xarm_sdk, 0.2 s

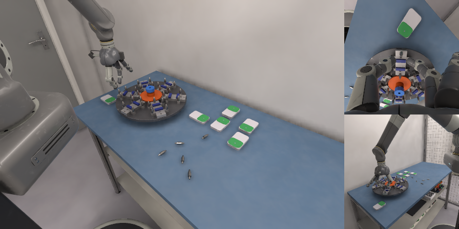R 629 57 131, 0 0 -100, 100 0 0, 28, tips 0 -27 176, 30 125 157, 0 24 178, -30 123 158. Base. Camera -147 -376 556, 78 16 -61, 17 -98 -5
arm.set_servo_cartesian([629.4, 56.8, 130.5, 179.8, 0.0, 89.8])
arm.set_gripper_position(156)
arm.move_thumb(0.0, -26.9, 175.6)
arm.move_index(30.3, 124.6, 157.1)
arm.move_middle(0.0, 24.3, 178.3)
arm.move_ring(-30.3, 123.2, 158.4)
base.move(0.0, 0.0, 0.0)

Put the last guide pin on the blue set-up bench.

arm.set_servo_cartesian([628.6, 55.7, 112.4, 179.8, 0.0, 89.8])
arm.set_gripper_position(106)
arm.move_thumb(0.0, -22.9, 175.6)
arm.move_index(30.3, 124.3, 157.5)
arm.move_middle(0.0, 19.3, 178.3)
arm.move_ring(-30.3, 125.0, 156.7)
